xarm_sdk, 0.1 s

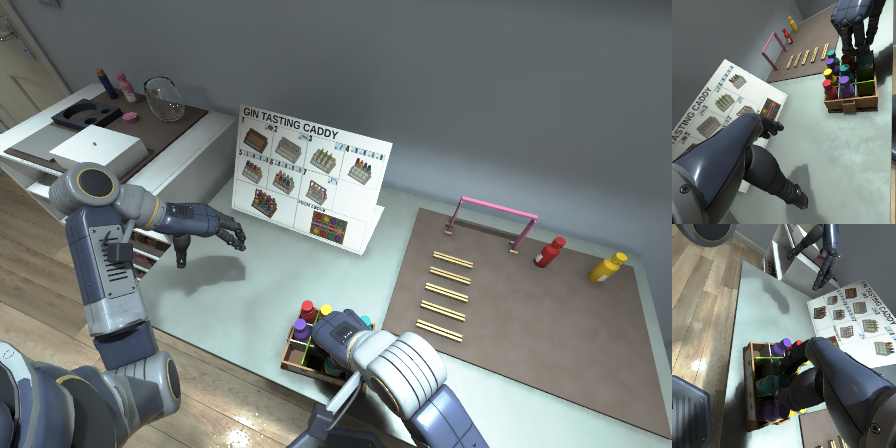R 277 37 128, 1 0 -100, 69 72 0, 14, tips 15 30 125, 24 58 125, 6 61 125, -10 43 56, -22 42 51. L 427 300 183, 0 0 -100, -50 87 0, 96, tips 15 12 123, 21 -106 124, 4 -106 125, -13 -107 122, -28 -104 102. Base. Camera 108 10 710, 63 8 -78, 12 -99 0
right.set_servo_cartesian([277.2, 36.6, 128.0, 179.8, 0.3, 136.3])
right.set_gripper_position(127)
right.move_thumb(14.5, 30.1, 125.0)
right.move_index(24.0, 58.2, 125.2)
right.move_middle(5.9, 60.9, 125.4)
right.move_ring(-9.9, 42.5, 55.8)
right.move_little(-21.8, 42.4, 50.7)
left.set_servo_cartesian([427.4, 299.9, 182.9, 180.0, -0.1, -150.1])
left.set_gripper_position(850)
left.move_thumb(15.0, 12.0, 123.1)
left.move_index(21.1, -105.7, 124.2)
left.move_middle(4.0, -106.2, 125.3)
left.move_ring(-12.5, -106.9, 121.5)
left.move_little(-28.2, -104.4, 102.2)
base.move(0.0, 0.0, 0.0)

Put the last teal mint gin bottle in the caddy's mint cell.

right.set_servo_cartesian([277.8, 36.6, 116.7, 179.7, 0.3, 136.3])
right.set_gripper_position(3)
right.move_thumb(14.5, 42.1, 121.9)
right.move_index(22.9, 55.4, 124.5)
right.move_middle(5.7, 53.1, 122.0)
right.move_ring(-10.0, 42.7, 55.6)
right.move_little(-21.5, 42.4, 50.7)
base.move(-0.1, 0.1, 0.0)
